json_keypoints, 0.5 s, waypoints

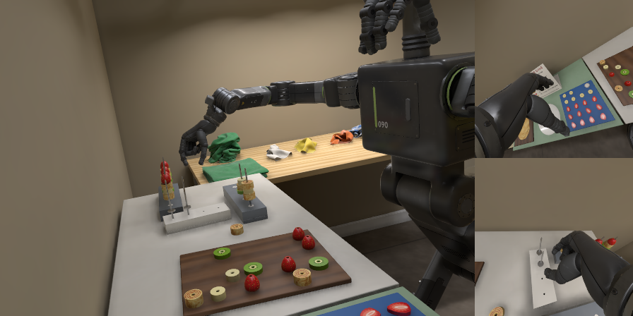R 510 -408 203, 25 32 -92, 80 -59 1, 22, tips 15 21 125, 15 73 125, 6 43 74, -10 40 66, -21 39 59. L 362 327 484, 0 0 -100, -100 1 0, 96, tips 15 12 123, 21 -106 124, 4 -106 125, -13 -107 122, -28 -104 102. Base. Camera 785 761 480, -33 -91 -23, -92 37 -13
{"right": {"points": [480.8, -445.8, 312.7, 493.7, -395.5, 202.6, 527.1, -420.2, 203.0], "thumb": [14.8, 21.4, 124.6], "index": [15.3, 72.5, 125.4], "middle": [6.1, 43.4, 74.4], "ring": [-9.8, 39.9, 66.1], "little": [-21.4, 39.1, 59.3]}, "left": {"points": [361.7, 326.3, 604.0, 303.8, 327.1, 484.0, 419.8, 326.5, 484.1], "thumb": [15.0, 12.0, 123.1], "index": [21.1, -105.7, 124.2], "middle": [4.0, -106.2, 125.3], "ring": [-12.5, -106.9, 121.5], "little": [-28.1, -104.4, 102.2]}, "base": [0.0, 0.0, 0.000]}

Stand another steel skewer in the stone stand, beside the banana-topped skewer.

{"right": {"points": [514.2, -446.6, 305.5, 533.0, -398.1, 195.4, 564.4, -425.2, 196.6], "thumb": [14.9, 21.1, 124.7], "index": [14.5, 72.7, 125.8], "middle": [6.5, 43.6, 73.6], "ring": [-9.9, 39.9, 66.3], "little": [-20.9, 39.2, 58.9]}, "left": {"points": [361.7, 326.8, 604.1, 303.5, 326.8, 484.2, 419.5, 326.8, 484.0]}, "base": [-0.1, 0.0, 0.000]}
